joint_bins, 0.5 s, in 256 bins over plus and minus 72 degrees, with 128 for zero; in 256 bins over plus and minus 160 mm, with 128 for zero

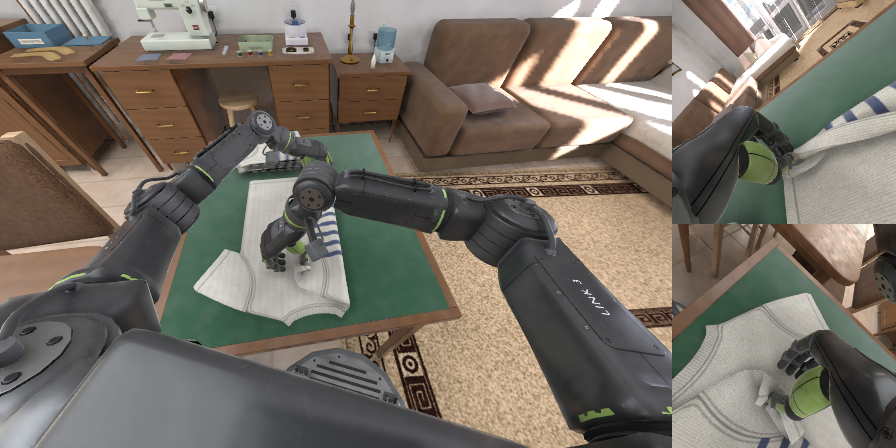R joints 77 -4 -85 91 87 -69 -22, 308 190 781, 7 -16 -99, -40 90 -17, 31, tips 15 23 124, 21 70 125, 4 69 125, -13 68 122, -28 71 109. L joints 63 36 -52 59 102 -64 -59, 622 212 775, 11 -23 -97, -40 88 -26, 0, tips 16 -42 123, 21 -57 125, 4 -56 125, -12 -51 122, -27 -53 109. Torso joints 279. Base. Head 14 52. Camera 95 43 1242, 60 13 -79, 24 -97 2

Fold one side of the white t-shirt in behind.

140 131 128 130 143 137 127 82 128 129 128 128 128 128 128 128 128 128 128 128 128 128 128 127 128 128 127 128 128 127 1 128 128 128 128 128 128 128 128 128 128 128 128 128 128 128 131 128 128 128 128 128
